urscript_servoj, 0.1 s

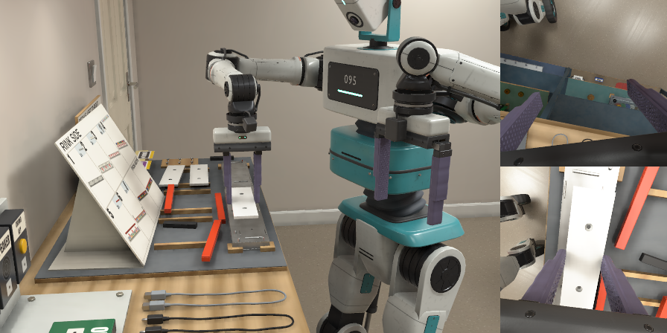R joints 95 16 -94 94 -85 88 10, 432 -17 83, 0 0 -100, 93 -37 0, 53. L joints 123 89 -100 124 -76 109 -144, 310 400 180, 0 0 -100, 0 100 0, 128. Torso joints 403. Base. Camera 972 1128 531, -42 -86 -28, -90 44 -1
servoj([1.6658, 0.2743, -1.6377, 1.6471, -1.4804, 1.5274, 0.1709]) # right
rq_move(149) # right
servoj([2.1472, 1.5609, -1.7417, 2.1562, -1.3338, 1.9034, -2.5064]) # left
rq_move(0) # left
set_torso([0.403])
set_base([0.000, 0.000, 0.0000])

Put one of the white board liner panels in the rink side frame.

servoj([1.6259, 0.2090, -1.6611, 1.6136, -1.5199, 1.4868, 0.2026]) # right
rq_move(169) # right
servoj([2.1476, 1.5612, -1.7413, 2.1563, -1.3328, 1.9030, -2.5063]) # left
set_base([0.000, 0.000, 0.0004])
